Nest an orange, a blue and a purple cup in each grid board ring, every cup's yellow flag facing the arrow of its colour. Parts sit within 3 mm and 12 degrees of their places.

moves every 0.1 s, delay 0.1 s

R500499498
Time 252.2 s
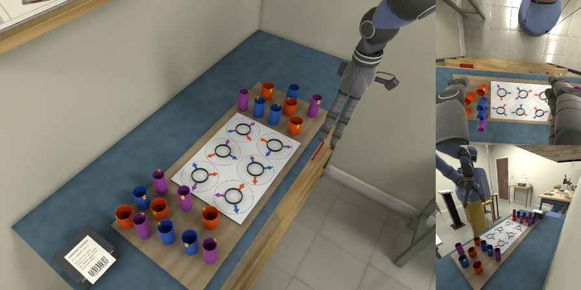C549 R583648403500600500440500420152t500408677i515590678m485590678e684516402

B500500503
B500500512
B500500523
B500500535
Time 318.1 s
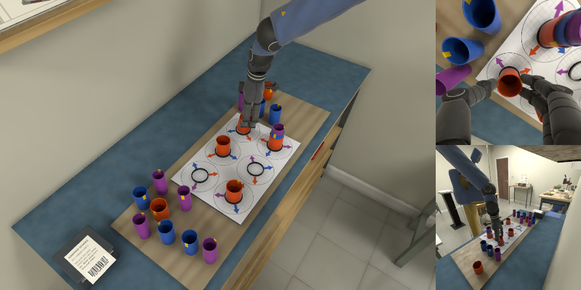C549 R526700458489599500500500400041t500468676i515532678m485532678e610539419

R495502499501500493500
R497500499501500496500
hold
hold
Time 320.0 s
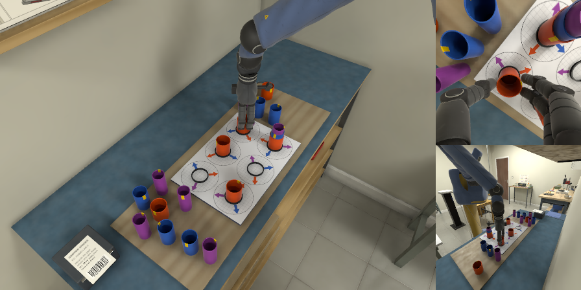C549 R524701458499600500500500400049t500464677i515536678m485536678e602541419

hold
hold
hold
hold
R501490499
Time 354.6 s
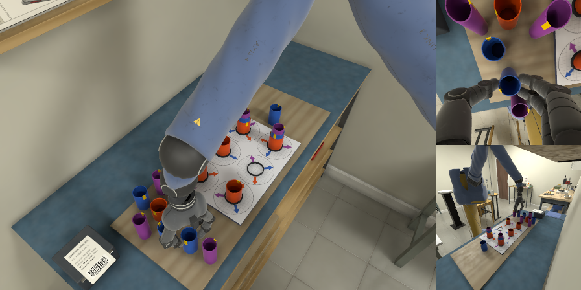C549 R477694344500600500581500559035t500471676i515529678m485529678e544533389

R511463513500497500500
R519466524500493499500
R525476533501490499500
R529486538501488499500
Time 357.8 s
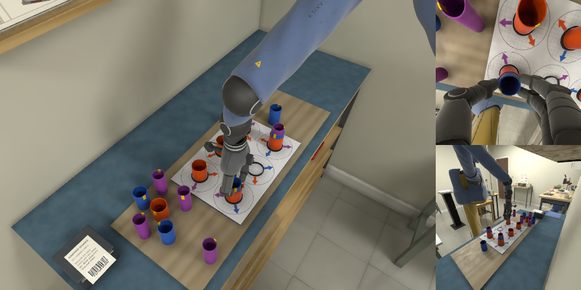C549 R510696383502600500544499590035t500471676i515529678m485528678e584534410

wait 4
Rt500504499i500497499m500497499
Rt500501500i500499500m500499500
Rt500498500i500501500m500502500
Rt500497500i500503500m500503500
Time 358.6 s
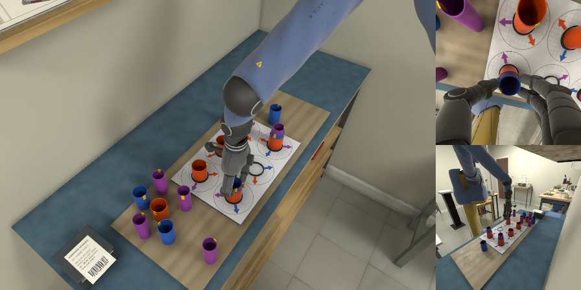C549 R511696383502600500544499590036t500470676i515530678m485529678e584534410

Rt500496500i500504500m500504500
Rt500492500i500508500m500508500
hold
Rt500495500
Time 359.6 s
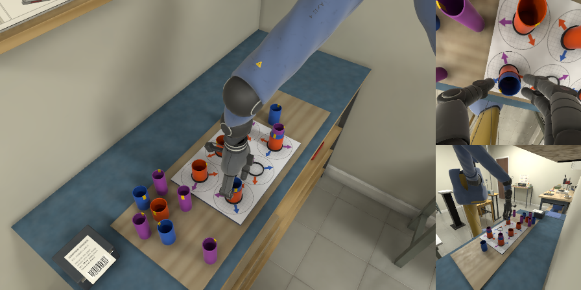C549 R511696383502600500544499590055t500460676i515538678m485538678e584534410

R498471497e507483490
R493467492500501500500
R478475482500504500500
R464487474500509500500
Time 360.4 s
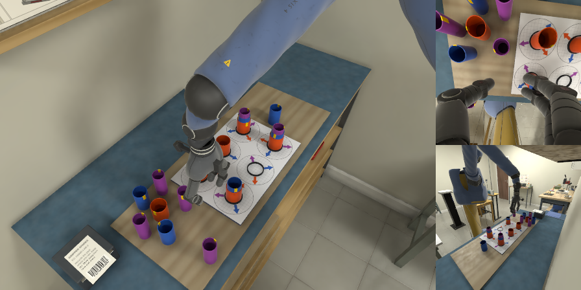C549 R488683369503600501562498578055t500460676i515539678m485538678e569528400

R459501469500517502500
R459502469500516502500
R464503474499516502500
R471504479499516502500
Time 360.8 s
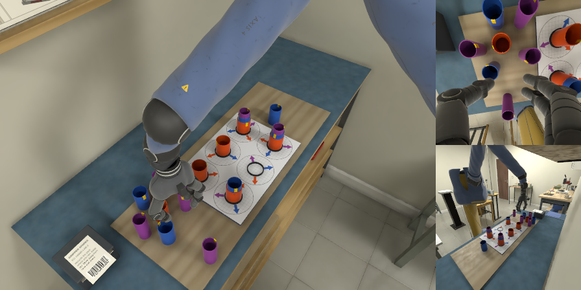C549 R469685357502600501580498561055t500460676i515539678m485538678e550531391

R481505486499514502500
R490506491500511502500
R496503496500506502500
hold
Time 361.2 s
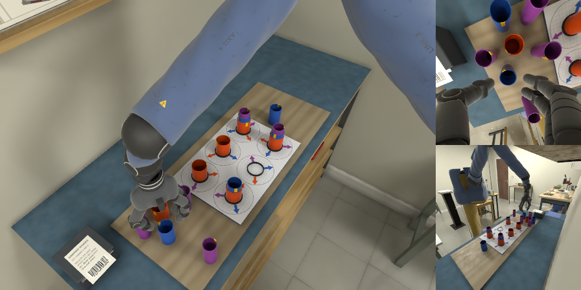C549 R461688352501600500590499544055t500460676i515539678m485538678e541534388

hold
hold
R501505499
R501513498
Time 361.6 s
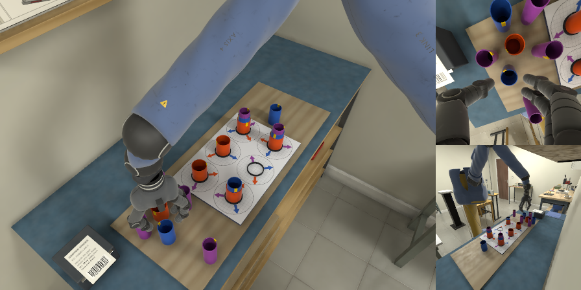C549 R460688352500600500590500544055t500460676i515539678m485538678e541535388

R501519499
R501521499
R502516499
R502509499
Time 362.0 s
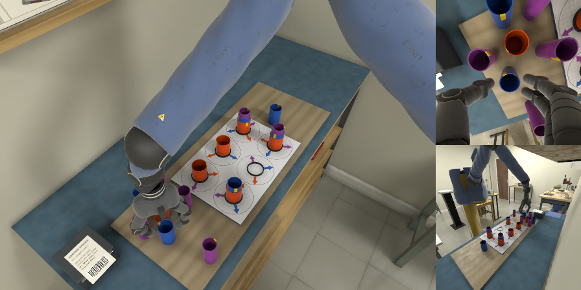C549 R460697352500600500590500544055t500460676i515539678m485538678e537539388

R502503499
hold
hold
Rt500504500i500496500m500496500
Rt500512500i500488500m500488500
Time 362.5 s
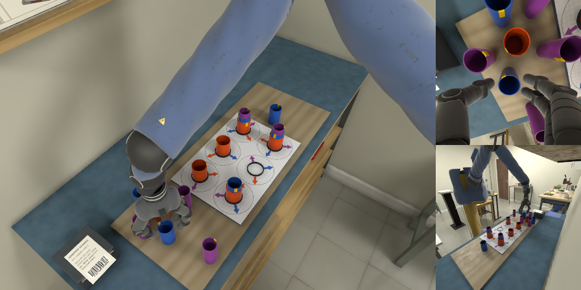C549 R461699352500600500590500544055t500460676i515539678m485538678e536541388

hold
Rt500501500i500499500m500499500
Rt500503499i500498499m500498499
Rt500507498i500495499m500496499
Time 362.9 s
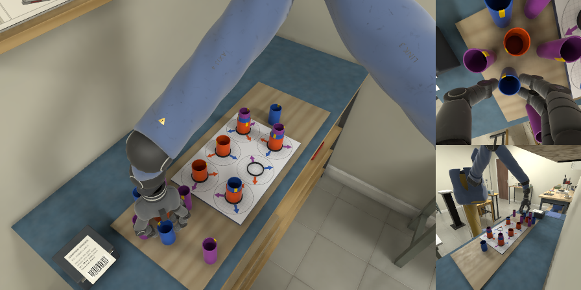C549 R461699352500600500590500544038t500469677i515530678m485529678e536541388

R501497499t500510498i500492499m500492499
R501490499i500493499m500493499
R501481499i500492498
R502471499t500508498m500493498
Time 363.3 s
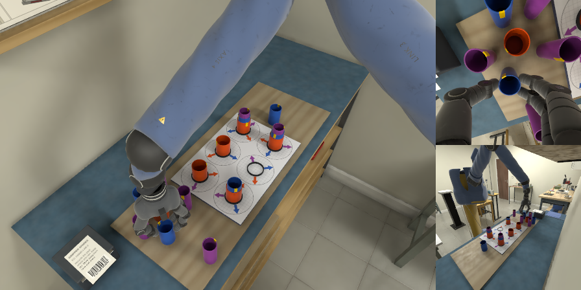C549 R460697352500600500590500544035t500471676i515529678m485528678e537540388

R502462502500501500500
R505456509500504500500
R508455518500508500500
R512462530500511499500
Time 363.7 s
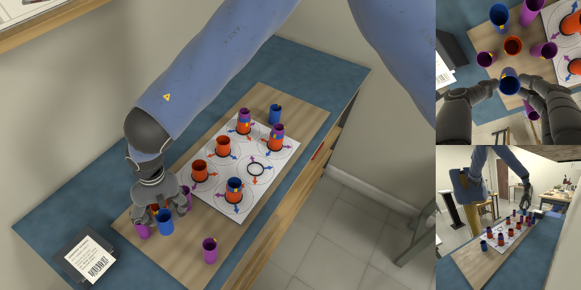C549 R461682353499600500591501541035t500471676i515529678m485528678e546532389

R515472540501513499500
R517483545501514499500
R519492548500514500500
R520499549500514500500
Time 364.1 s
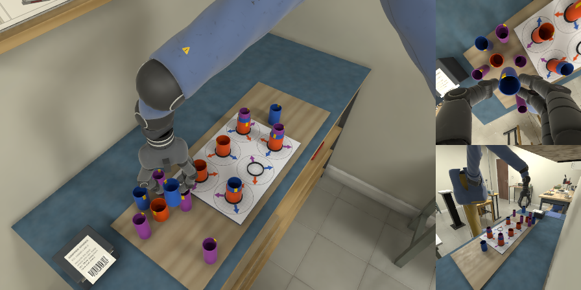C549 R468670369500600500597500524035t500471676i515529678m485528678e561529397

R521504548499514499500
R520507548498514499500
R519509547497514500500
R517510540496514500500
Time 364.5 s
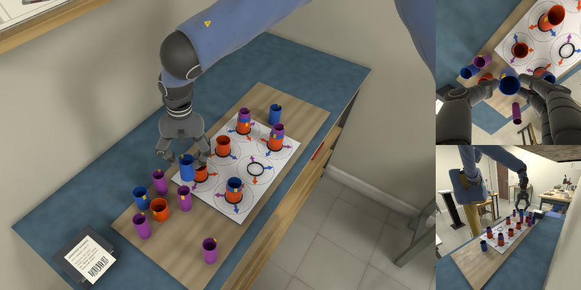C549 R477672391499600496600501503035t500471676i515529678m485528678e576536409

R514510532496513500500
R510510521497511499500
R506508512498509499500
R503505505500505500500
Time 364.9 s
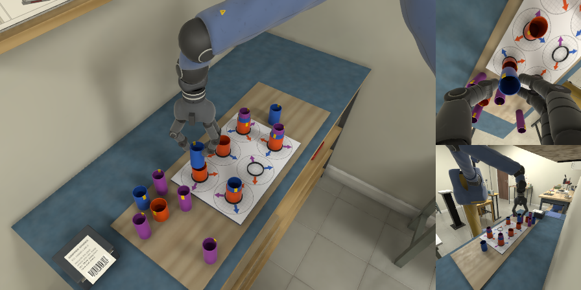C549 R483677405498599490599501483035t500471676i515529678m485528678e586546418

R502500501501502500500
hold
hold
R501503499499500500500
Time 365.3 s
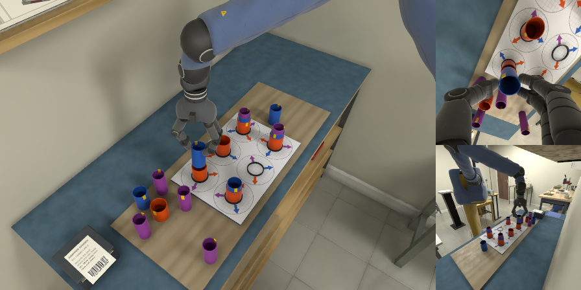C549 R484678406498599489598500479035t500471676i515529678m485528678e587547419

R501507500498500499500
R501506500
R501503500
R502500501
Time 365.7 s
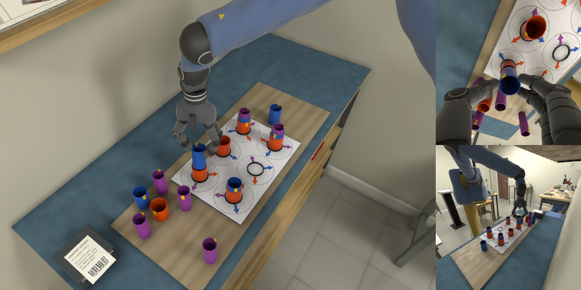C549 R484681407499599488598499479035t500471676i515529678m485528678e586549420

R503499502
R501501498503500500500
R500505494506500499500
R499509493507500499500
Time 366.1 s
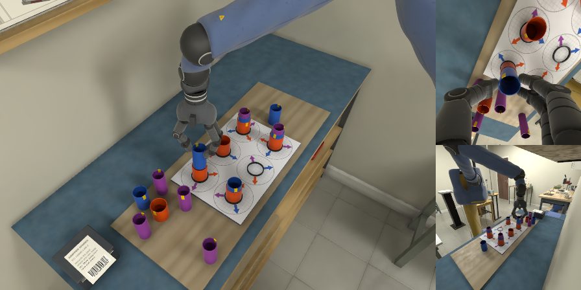C549 R484682407499599489598499479035t500471676i515529678m485528678e586549420

R500513493507500499500
R501519495
R501524498
R502520500
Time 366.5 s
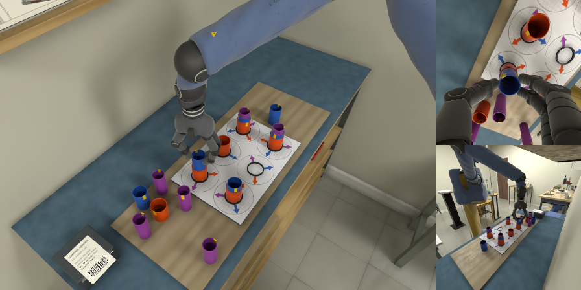C549 R483689405501600498598498479035t500471676i515529678m485528678e578549417

R502512499
R501504498
hold
hold
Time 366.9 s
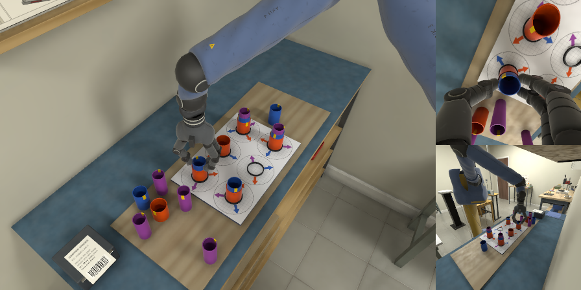C549 R483696405501600498598499478035t500471676i515529678m485528678e577553418

hold
Rt500506498i500495499m500496499
Rt500502500i500498500m500498500
Rt500499500i500501500m500501500
Rt500498500i500502500m500502500
Rt500497500i500503500m500504500
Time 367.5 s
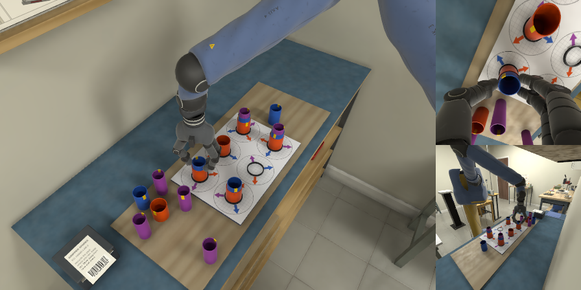C549 R483696405501600498598499479037t500470677i515529678m485529678e577553418

Rt500496500i500504500m500504500
Rt500492500i500507500m500508500
hold
hold
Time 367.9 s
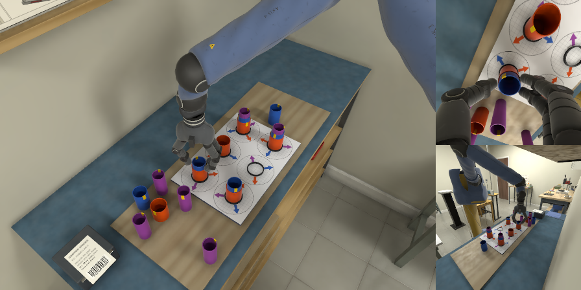C549 R483696405501600498598499479046t500465677i515534678m485533678e577553418

Ri500502500
hold
hold
R501490500
R501481499
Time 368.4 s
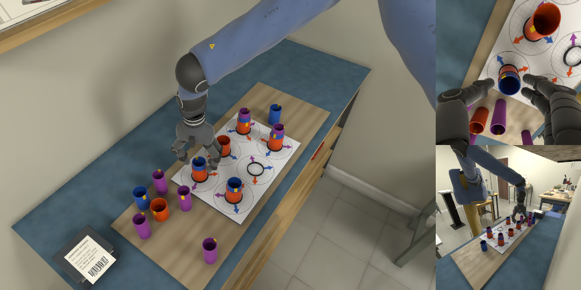C549 R483696405501600498598499479055t500460677i515538678m485538678e577553418

R499472497
R493468495500501500500
R478474489500504500500e484498493
R465486484501508500500
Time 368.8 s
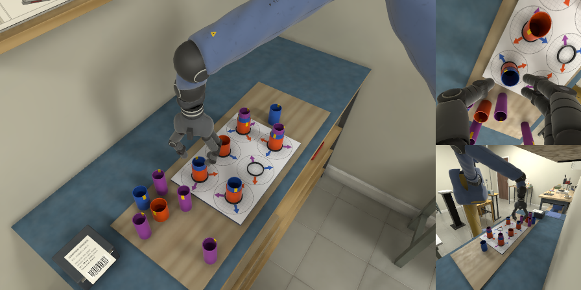C549 R481685404500600498598499478055t500460677i515538678m485538678e578547416

R458498481501511499500e454496477
R458502480501513500500e453496474
R463503481501514501500e461504480
R470503484501515502500
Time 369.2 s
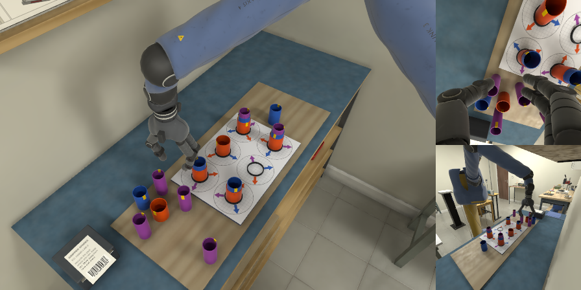C549 R464683398502600499593498463055t500460677i515538678m485538678e561545408

R479504489500513502500
R487506493500510501500
R494504496500507501500
hold
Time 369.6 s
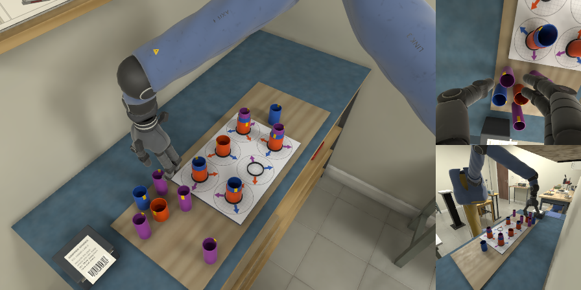C549 R453686393501600500584499446055t500460677i515538678m485538678e551548403

hold
R502498499
hold
R501504499
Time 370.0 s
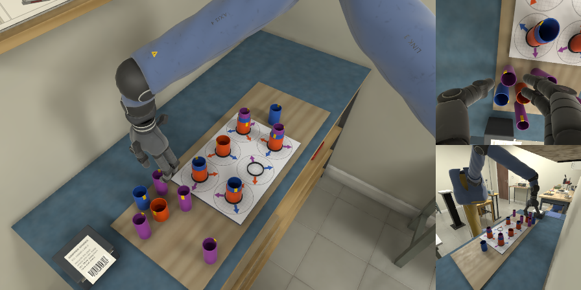C549 R452686393500600500583500444055t500460677i515538678m485538678e550548404

R500510499
R500512500
R501511500
R502508499
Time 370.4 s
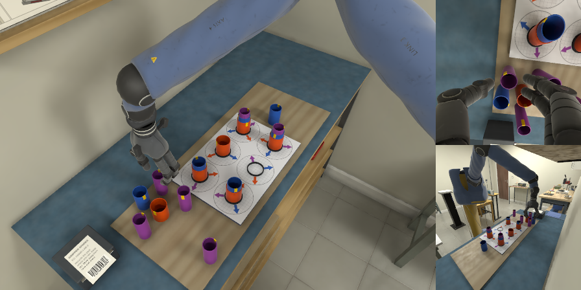C549 R452690393500600500583500444055t500460677i515538678m485538678e549550404

R502507498
R501504499
hold
R501498499
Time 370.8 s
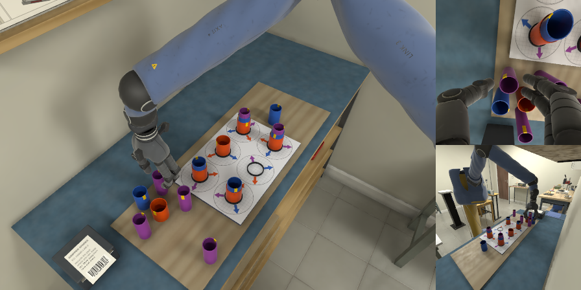C549 R452694393500600500583500444055t500460677i515538678m485538678e548552404

hold
Rt500502500i500497500m500498500
Rt500511500i500489500m500489500
Rt500512500i500488500m500488500
Rt500512500i500488500m500488500
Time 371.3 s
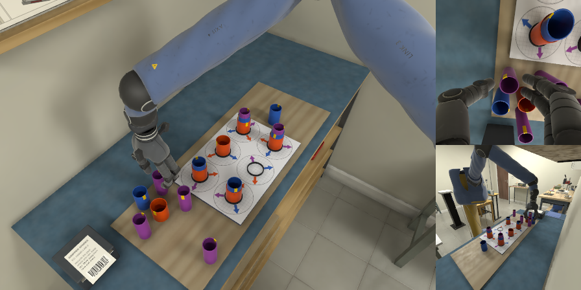C549 R452694393500600500583500444049t500463677i515535678m485535678e548552404

Rt500502500i500498500m500498500
Rt500504499i500496499m500497499
Rt500507498i500494498m500496499
R501494499
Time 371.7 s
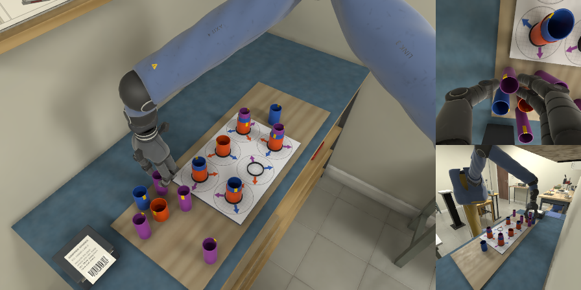C549 R452694393500600500583500444032t500472677i515527678m485526678e548552404

R501489499t500508498i500493498m500494499
R502482499i500492498
R503478499501499500500t500506498i500493498m500495498
R505473498501495500500i500494499m500496499
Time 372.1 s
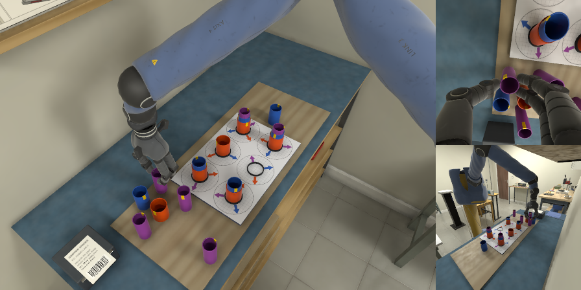C549 R452691393500600500583500444030t500473676i515526678m485525678e549550404

R507470498500491500500
R511469498500486500500
R516470498500483499500
R521474497500481499500t500507498i500493498m500495499
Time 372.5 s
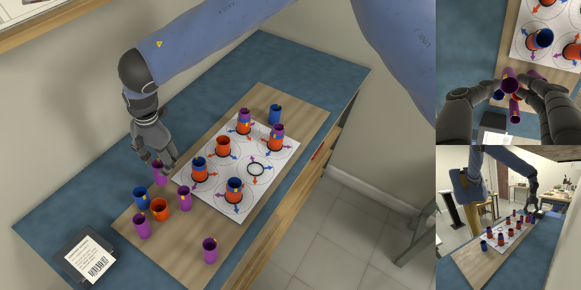C549 R455679392499600500589501455030t500473676i515526678m485525678e555543403

R524478496500481500500t500508498i500492498
R526481496500481500500m500494498
R529484497500481499500
R530488496500481499500e520495507
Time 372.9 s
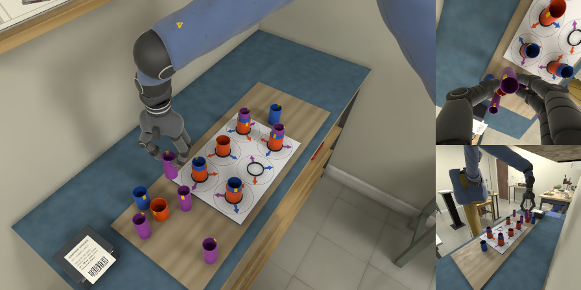C549 R465669391499600500599501483029t500473676i515526678m485525678e566536404

R531491496500481499500
R532494496500481499500
R532495496499482498500
R532496496499482498500
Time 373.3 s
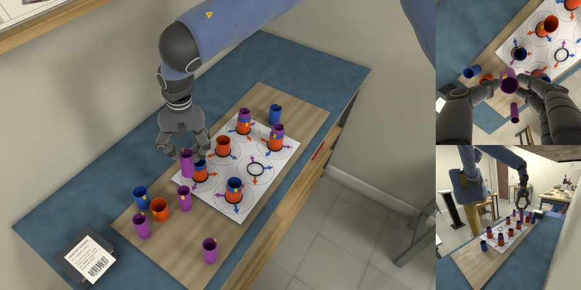C549 R478666389499600500599501512029t500473677i515526678m485524678e577532407

R532498496499481498500
R532499495498481497500
R532500496498481497500
R531501496497481497500
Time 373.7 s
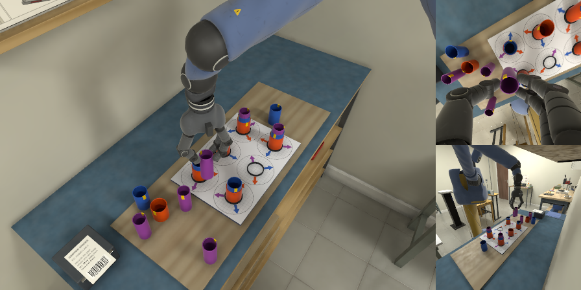C549 R492666387502600498592499540029t500473677i515526678m485524678e587530409

R531502496497481498500
R528503497497481498500
R522504497497482498500
R515505497498484498500
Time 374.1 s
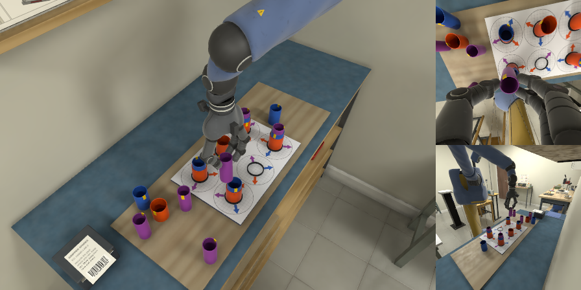C549 R505667385505600495576499565029t500473677i515526678m485524677e595528410

R509505498498487498500
R505503498498492499500
Rt500506498i500494498m500497499
hold
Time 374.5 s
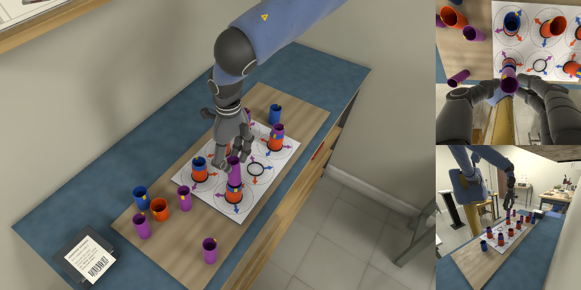C549 R509670385508599493562500578029t500473677i515526678m485524677e596528410

hold
R501502500501503499500
R501505500501506499500
R501505500
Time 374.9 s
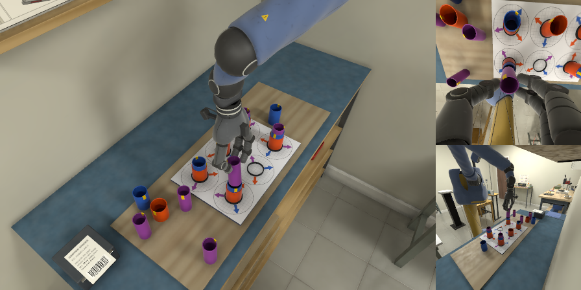C549 R509670385509599493563500578029t500473676i515526678m485524677e595528410

R500502500
R499500500501500500500
R499500500
R502502498502500502500
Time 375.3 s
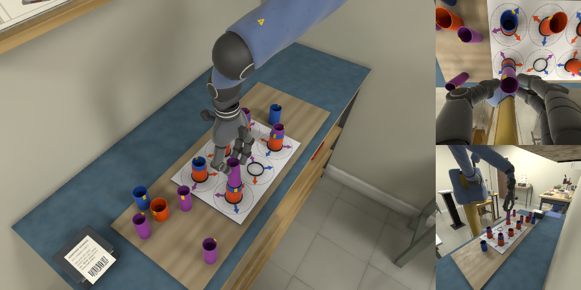C549 R509673385509599493566499575029t500473676i515526678m485524677e594530410

R506505496504500505500
R507508495505500506500
R507512495504500506500e504506505
R505520496503500504500
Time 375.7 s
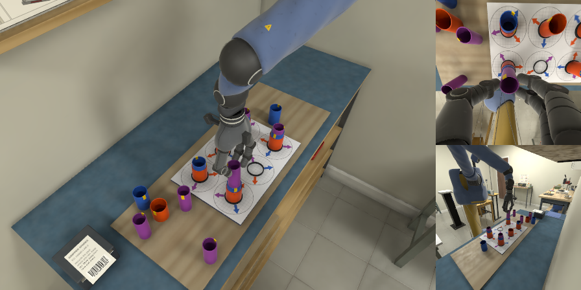C549 R510675384504600498566499575029t500473676i515526678m485524677e596530411

R502524498
R500524499
R501520499
R502514499
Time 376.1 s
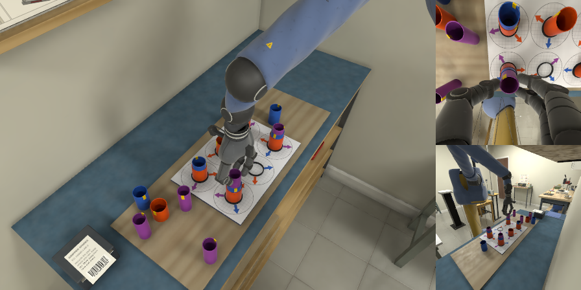C549 R510686384501600501566499575029t500473676i515526678m485524677e593536414

R502508499
R502503499
hold
hold
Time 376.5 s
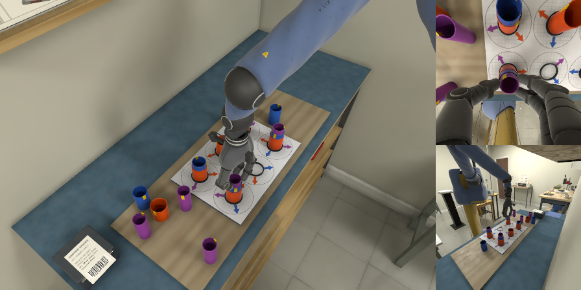C549 R511691384501600501566499575029t500473676i515526678m485524677e591539416

Rt500504499i500496499m500498500
Rt500502500i500498500m500499500
Rt500499500i500501500m500501500
Rt500498500i500502500m500502500
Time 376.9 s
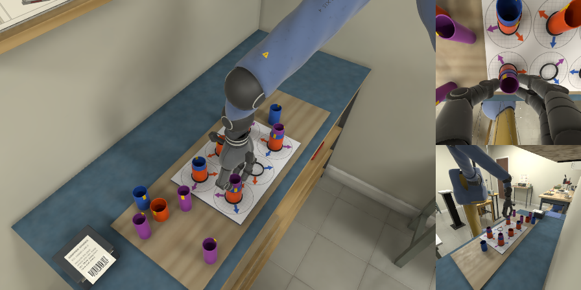C549 R511691384501600501566499575030t500473677i515526678m485525678e591539416

Rt500497500i500503500m500504500
Rt500496500i500504500m500505500
Rt500492500i500508500m500508500
hold
Ri500504500m500505500
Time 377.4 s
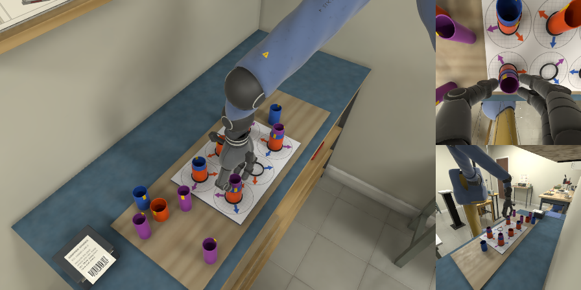C549 R511691384501600501566499575041t500467677i515531679m485530678e591539416

hold
hold
hold
R501491499
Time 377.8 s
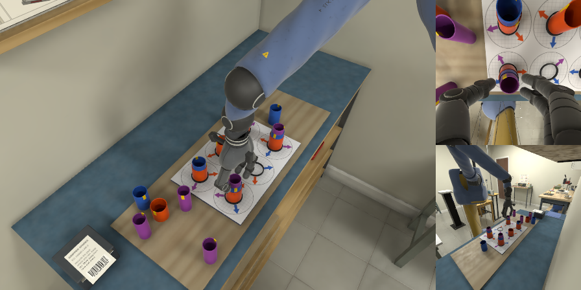C549 R511691384501600501566499575050t500463677i515535679m485535678e591539416

R500483499
R497475498
R492471496
R478476494
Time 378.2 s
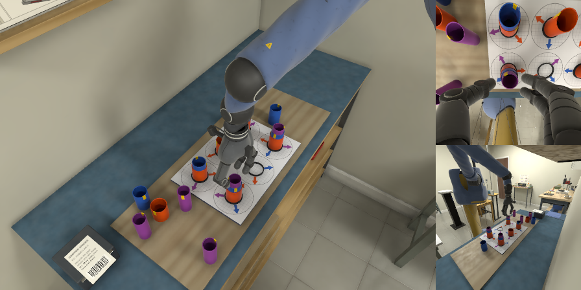C549 R510685384501600501566499575050t500463677i515535679m485535678e593535414

R465485492500501500500
R458497490
R457505490499501500500
R459508490499502500500
